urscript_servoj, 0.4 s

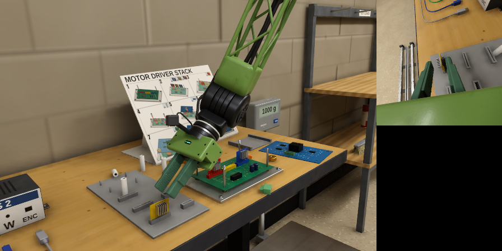R joints -13 54 101 -76 -38 -147, 942 347 864, 33 69 -64, 90 -43 0, 29. Torso joints 662. Base. Camera 649 840 1157, 41 -88 -26, -91 -41 -5
servoj([-0.2210, 0.9346, 1.7636, -1.3213, -0.6691, -2.5705])
rq_move(185)
set_torso([0.662])
set_base([0.000, 0.000, 0.0000])

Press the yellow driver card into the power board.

servoj([-0.2222, 0.9450, 1.7506, -1.3332, -0.6713, -2.5641])
